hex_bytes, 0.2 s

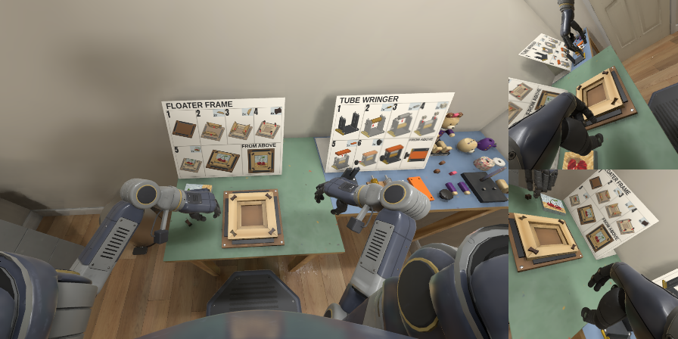R 230 593 254, 0 100 -1, -61 0 79, 38, tips 15 20 124, 24 73 125, 7 73 125, -10 40 66, -21 39 59. L -143 623 225, 3 100 0, -96 2 -27, 11, tips 15 -28 125, 15 -65 125, 6 -44 74, -10 -41 66, -21 -40 59. Base. Camera 710, 0 84 55, 100 0 0

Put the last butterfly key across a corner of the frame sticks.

8008008008008008009A480080080080080080080080080080080080080080080076793A82D7F27F6655E24800800800800800800800800800800800800800800800800800800
